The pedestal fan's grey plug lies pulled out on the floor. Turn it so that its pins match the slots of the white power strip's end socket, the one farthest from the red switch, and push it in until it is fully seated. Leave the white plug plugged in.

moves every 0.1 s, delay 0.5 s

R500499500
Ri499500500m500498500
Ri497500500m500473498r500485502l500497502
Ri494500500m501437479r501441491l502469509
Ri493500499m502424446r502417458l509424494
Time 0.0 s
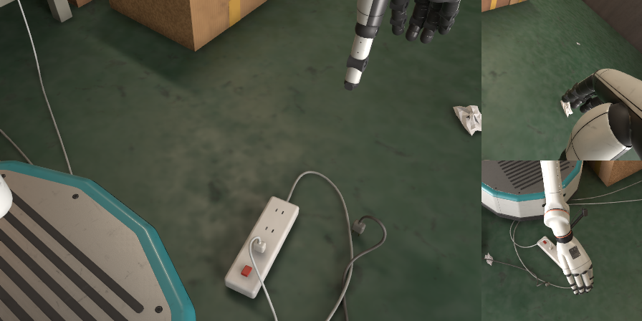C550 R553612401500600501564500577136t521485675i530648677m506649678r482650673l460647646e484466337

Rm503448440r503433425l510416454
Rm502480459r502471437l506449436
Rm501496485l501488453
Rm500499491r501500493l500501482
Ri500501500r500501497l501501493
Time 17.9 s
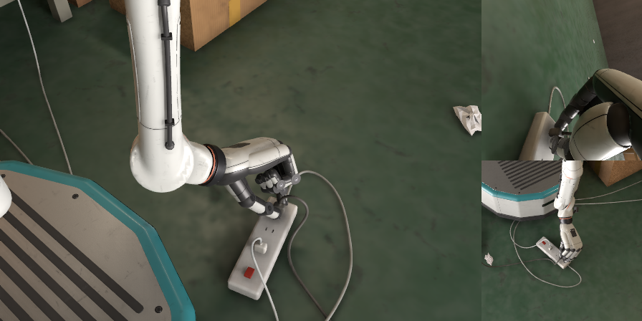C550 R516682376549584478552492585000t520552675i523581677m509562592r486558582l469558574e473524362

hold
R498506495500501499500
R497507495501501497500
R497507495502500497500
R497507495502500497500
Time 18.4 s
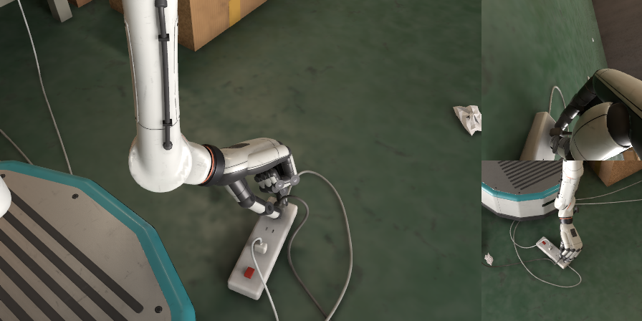C550 R516682376549584477553492585000t519553675i523581677m509564589r485561579l469560572e473525363

R498507495
hold
hold
R499504497
R499502498
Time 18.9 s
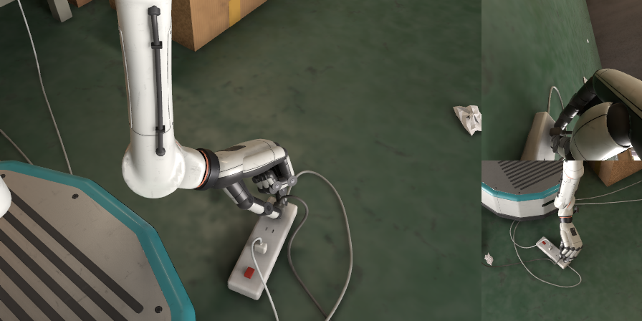C550 R516682376553582479553488584000t519554675i524582677m509564589r485561579l469560572e471527363

R499499499
R500497500
hold
hold
R500498500
hold
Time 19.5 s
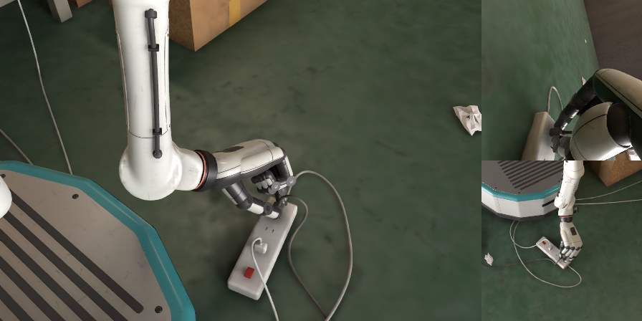C550 R516682376554582479553487584000t519553675i524582677m509564589r485561579l469560572e471528364

Rt504530488i504470487
Rt503523492i502477491m500500499r500501498l500500499
Rt502512496i501488496r500501499
R500500500t501500500i501500500m500500501r500500501l500500501
R500501500t501499500i501501500m500500501r500499501
Rt500499500l501500501
Rt500498500i500501500
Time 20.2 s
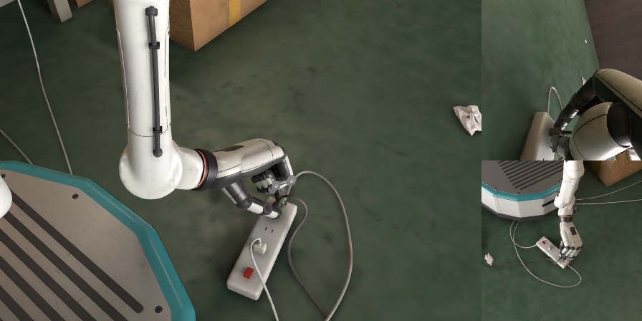C550 R516681376553582479553487584000t520553675i524581677m509564589r485561579l469560572e471527364

Rt501498500i500502500
Rt502489501i499510500m500498504r500498503l501497503
Rt502486501i498510500m500499505r500497509l500499505
Rt503485501i498506500m499498510l501498507
Rt504488501m499500507r500499504l501499504
Rm500500504r500500503l500500503
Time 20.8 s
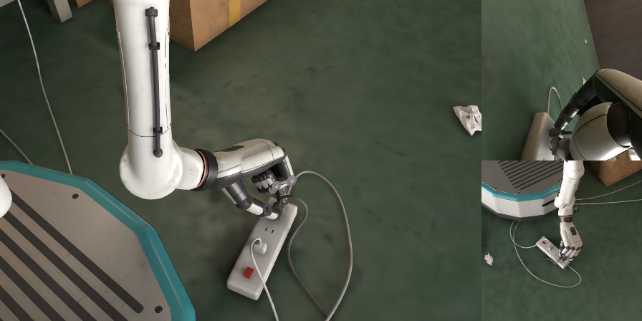C550 R516682376553582479553487584003t519550675i524584678m509564589r486561580l468560573e471527364

Rt505493501m500500503r500500503l500500502
Rt505494502i499500500m500500503r500500503l501500502
Rt506495502m500500503r500500503l501500502
Rm500500503r500500503l501500502
Rt506496502m500500503l500499502
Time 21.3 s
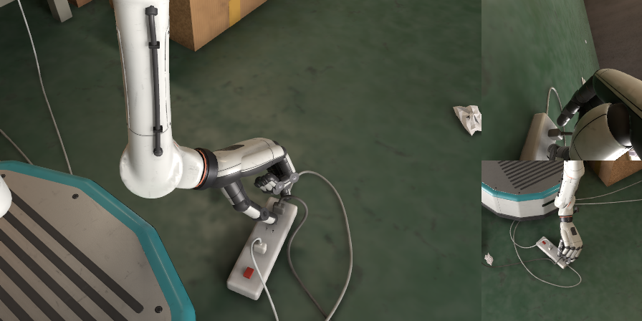C550 R516681376554582479553487584019t519538675i522594678m509562599r486557588l469557580e471527364

R499499498t507496502m500500503
R499495499t507496502l501499501
R498487499t506497501
R497478500t503500500
R494468503t497504499
R490461505t495505499
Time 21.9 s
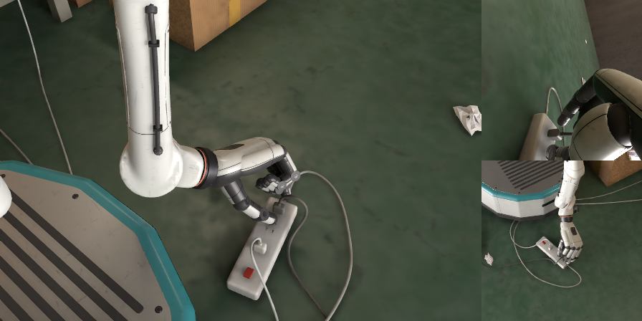C550 R516681376553582479553487584020t520537677i521595678m509561604r486557594l469556584e471527364

R488459505
R488461505
R489467504
R491475503
R495485502
